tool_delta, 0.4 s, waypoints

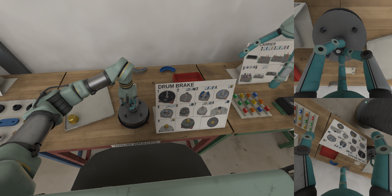R 373 224 296, 0 100 0, -100 0 -9, 142, tips 0 -82 147, 71 41 147, -71 41 147. L -93 537 376, 1 100 -1, -82 0 -58, 14, tips 0 8 143, 24 11 143, -6 -8 142. Base. Head -5 52. Camera 681, 0 79 61, 100 0 0

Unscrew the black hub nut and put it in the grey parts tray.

R500500500500500500500 L501499500500500500516t500513503i502480503m488496503 B500500500
